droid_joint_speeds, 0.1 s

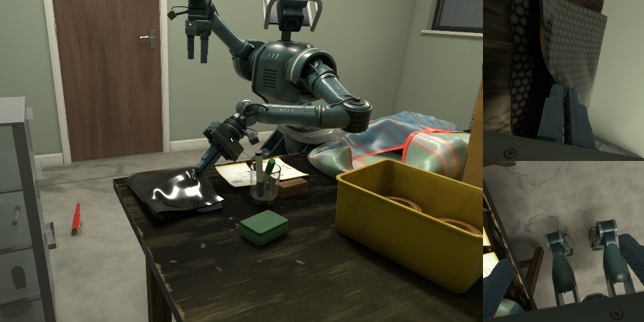R joints 130 3 -98 72 -51 98 -112, 415 41 314, 0 0 -100, 0 -100 0, 110. L joints 45 74 -52 111 30 -60 141, 548 424 72, 76 26 -60, 64 -7 77, 4. Torso joints 257. Camera 905 1284 450, -45 -82 -36, -88 46 5

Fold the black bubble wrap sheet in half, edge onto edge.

[0.00, 0.00, 0.00, 0.00, 0.00, 0.00, 0.00, 0.00, -0.06, -0.15, -0.02, 0.14, -0.26, -0.34, 0.28, 1.00, 0.000]
